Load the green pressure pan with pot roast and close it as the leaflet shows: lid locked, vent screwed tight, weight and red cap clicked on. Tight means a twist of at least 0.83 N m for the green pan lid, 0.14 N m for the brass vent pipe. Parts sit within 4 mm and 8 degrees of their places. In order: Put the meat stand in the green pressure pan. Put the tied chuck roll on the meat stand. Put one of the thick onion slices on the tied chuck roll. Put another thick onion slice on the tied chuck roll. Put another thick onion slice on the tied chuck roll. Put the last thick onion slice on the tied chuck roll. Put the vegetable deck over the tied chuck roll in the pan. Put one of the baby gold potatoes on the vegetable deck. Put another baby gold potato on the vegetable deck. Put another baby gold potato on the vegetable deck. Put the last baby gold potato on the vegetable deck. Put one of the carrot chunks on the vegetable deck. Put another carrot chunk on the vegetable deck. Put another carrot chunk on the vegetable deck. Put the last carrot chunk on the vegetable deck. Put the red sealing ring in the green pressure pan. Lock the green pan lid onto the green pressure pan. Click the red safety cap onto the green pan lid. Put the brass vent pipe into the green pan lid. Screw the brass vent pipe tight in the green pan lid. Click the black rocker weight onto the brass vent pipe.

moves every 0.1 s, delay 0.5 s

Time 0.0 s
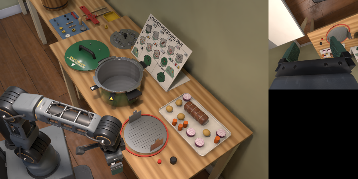C551 R485721351500600500463500593094e404674377

hold
R501493501
R502483502500500500460
R508478510500499500460
R517478521500498500460
R528485534500496500460
R537494544500495500460
R540505548500495500500
R540516548500495500500
R536530542501495500500
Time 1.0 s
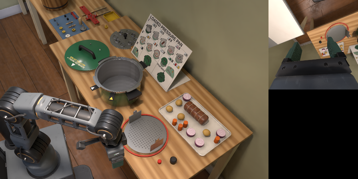C551 R487713354500600500462500593074e406674377

R530544535501496500500
R526553531501497499500
R524553529500497499500
R523553528500497499500
R524554527501497500500
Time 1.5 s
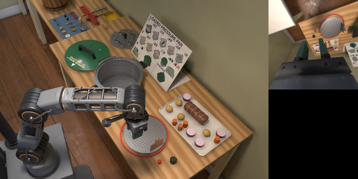C551 R507715378500600499454500589030e421677379

R524555528501497500500
R524554529500497499500
R522554527500497499500
R519555523500497499500
R513549515
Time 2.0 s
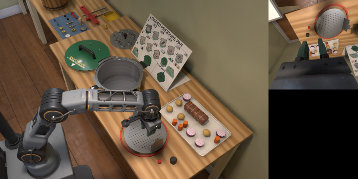C551 R520742394500600500449500586030e435683384

R506537506
R501524500
R500514499
R500507500
R500503500
